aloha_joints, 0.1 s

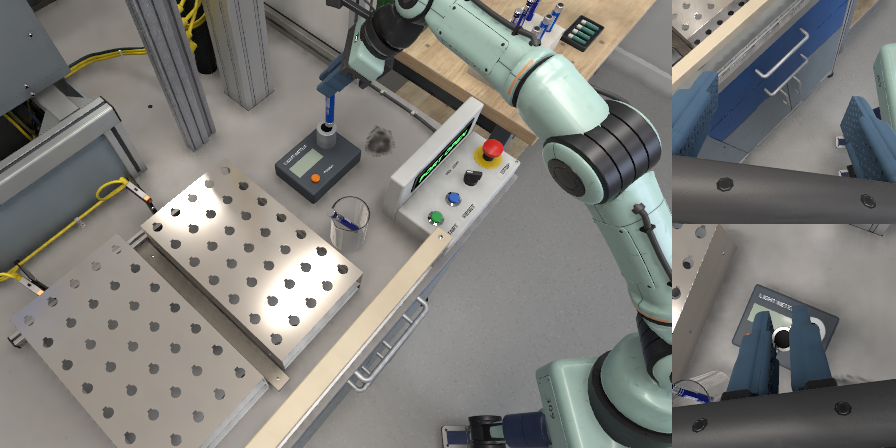R joints 19 32 -52 55 48 62 122, 443 -631 1082, 56 -13 -82, -22 -98 0, 15. L joints -7 -9 1 113 32 69 71, 290 60 1185, 5 -78 -63, -96 13 -23, 94. Torso joints 340. Camera 486 -64 1675, -6 -45 -89, -100 6 4
[-0.118, -0.155, 0.024, 1.971, 0.567, 1.198, 1.244, 1.00, 0.326, 0.556, -0.910, 0.960, 0.836, 1.082, 2.137, 0.16, 0.340]

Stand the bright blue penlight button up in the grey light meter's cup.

[-0.117, -0.156, 0.023, 1.971, 0.567, 1.200, 1.243, 1.00, 0.443, 0.638, -0.866, 0.861, 0.900, 1.096, 2.113, 0.06, 0.340]
